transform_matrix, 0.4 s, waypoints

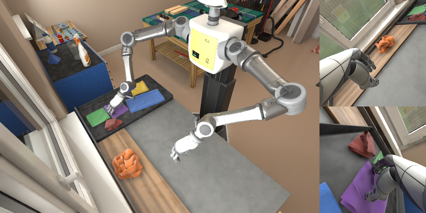R 694 -307 20, 6 -30 -95, 99 15 2, 76, tips 11 6 134, 25 102 134, 6 96 135, -11 96 131. L 616 375 201, 0 0 -100, -94 33 0, 30, tips 15 -28 135, 24 -74 136, 6 -74 135, -11 -74 132. Base. Camera 943 739 1061, -37 -59 -72, -81 59 -7
right matrix: -0.139 0.988 0.065 0.694 0.941 0.153 -0.302 -0.307 -0.308 0.019 -0.951 0.020; gripper: 0.076; thumb: 0.011 0.006 0.134; index: 0.025 0.102 0.134; middle: 0.006 0.096 0.135; ring: -0.011 0.096 0.131
left matrix: -0.332 -0.943 0.000 0.616 -0.943 0.332 -0.003 0.375 0.003 -0.001 -1.000 0.201; gripper: 0.030; thumb: 0.015 -0.028 0.135; index: 0.024 -0.074 0.136; middle: 0.006 -0.074 0.135; ring: -0.011 -0.074 0.132
base: 0.000 0.000 0.000

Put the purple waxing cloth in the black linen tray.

right matrix: -0.140 0.988 0.062 0.695 0.941 0.152 -0.303 -0.307 -0.309 0.016 -0.951 0.019; gripper: 0.070; thumb: 0.011 0.012 0.135; index: 0.025 0.097 0.136; middle: 0.006 0.094 0.135; ring: -0.011 0.092 0.131
left matrix: -0.332 -0.943 0.001 0.616 -0.943 0.332 -0.002 0.375 0.002 -0.002 -1.000 0.201; ring: -0.011 -0.073 0.131
